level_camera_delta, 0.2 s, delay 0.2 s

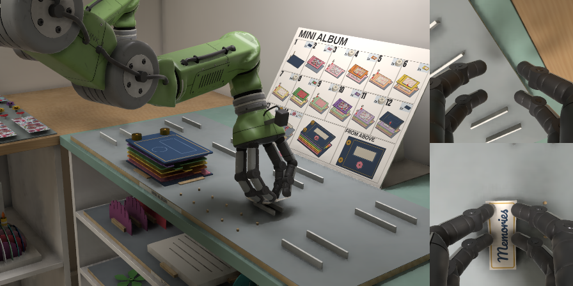R 106 430 995, 25 90 -35, -82 0 -58, 17, tips 19 -15 147, 18 18 147, -18 19 147, -18 -18 147. L -223 390 1510, 0 100 0, -2 0 100, 31, tips 18 23 147, 18 -23 146, -18 -23 146, -18 23 146. Base. Camera 1277, 0 32 95, 100 -1 0

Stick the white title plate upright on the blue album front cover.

R500489499500500500485t500516492i500473488m500475489r500525489 L500500500500500500501i500499499m500500500r500500500 B500500500
